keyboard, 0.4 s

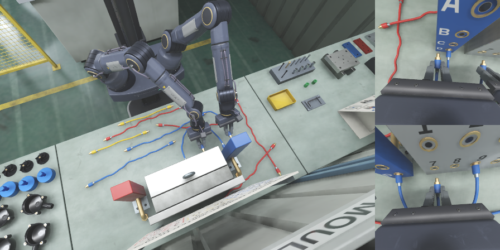R 83 947 281, 19 87 -46, -93 0 -37, 15. L 221 910 339, 20 87 -46, -91 0 -41, 15. Base. Camera 1019, 1 92 38, 100 -1 0

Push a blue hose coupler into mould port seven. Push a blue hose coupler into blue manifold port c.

R> d2 f2 s1 q1 x15 L> d1 f1 s1 e1 x15
